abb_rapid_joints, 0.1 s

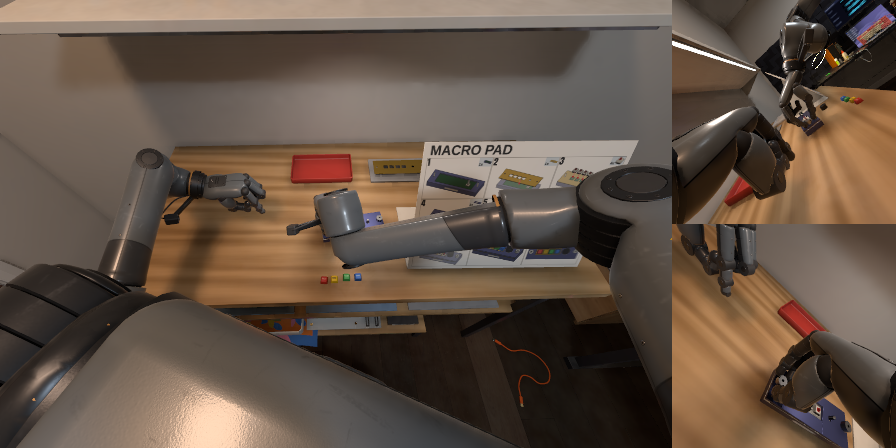R joints 85 18 -104 103 34 -57 97, 446 190 42, -1 1 -100, 85 53 0, 15, tips 17 31 123, 25 63 125, 6 63 124, -13 40 66. L joints -13 31 29 107 102 -87 -71, 420 359 66, 25 -47 -85, -40 75 -53, 0, tips 23 -44 81, 23 -47 124, 6 -44 75, -13 -41 67. Torso joints 632. Head 22 56. Camera 116 26 594, 52 21 -83, 37 -93 0
T_ROB_R: MoveAbsJ [84.8,17.9,-104.4,102.6,33.8,-56.6,96.7], vmax, fine, tool0;
T_ROB_R: g_MoveTo 14.9;
T_ROB_R: Set_thumb [17.1,31.4,123.2];
T_ROB_R: Set_index [25.0,63.2,125.0];
T_ROB_R: Set_middle [5.6,62.5,124.1];
T_ROB_R: Set_ring [-13.1,40.1,65.7];
T_ROB_L: MoveAbsJ [-13.4,30.9,28.7,106.6,102.3,-87.4,-71.2], vmax, fine, tool0;
T_ROB_L: g_MoveTo 0.0;
T_ROB_L: Set_thumb [23.2,-44.1,80.6];
T_ROB_L: Set_index [23.5,-46.9,123.7];
T_ROB_L: Set_middle [5.6,-44.0,74.6];
T_ROB_L: Set_ring [-13.1,-40.6,66.9];
Set_torso [631.7];
Set_head [21.9,56.0];

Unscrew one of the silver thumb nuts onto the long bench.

T_ROB_R: MoveAbsJ [82.6,13.0,-101.5,100.2,36.2,-70.7,107.7], vmax, fine, tool0;
T_ROB_R: g_MoveTo 15.1;
T_ROB_R: Set_thumb [17.2,32.0,123.2];
T_ROB_R: Set_index [24.8,63.0,125.0];
T_ROB_R: Set_middle [5.6,61.8,124.1];
T_ROB_R: Set_ring [-13.1,40.0,66.2];
T_ROB_L: Set_thumb [23.4,-43.8,80.6];
T_ROB_L: Set_index [23.7,-46.3,123.5];
T_ROB_L: Set_middle [5.6,-43.6,75.2];
T_ROB_L: Set_ring [-13.2,-40.6,66.8];
